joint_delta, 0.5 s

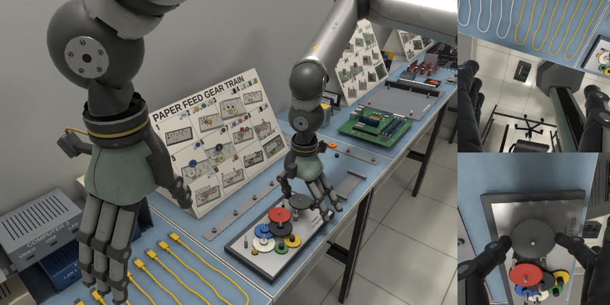R joints 100 24 -117 118 -65 -1 12, 414 -96 858, -2 1 -100, -98 19 2, 52, tips 0 -37 145, 23 91 138, 0 33 146, -23 82 143. L joints -18 145 18 113 -56 42 -125, 474 341 1120, 0 0 -100, 0 -100 0, 126, tips 0 76 145, 23 -74 147, 0 -74 147, -23 -74 147. Torso joints 729. Base. Camera 233 533 1426, 44 -71 -55, -87 -49 -5

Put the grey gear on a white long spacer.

R494499497497503495498486t500506499i500500500m500491498r500500500 B500500500
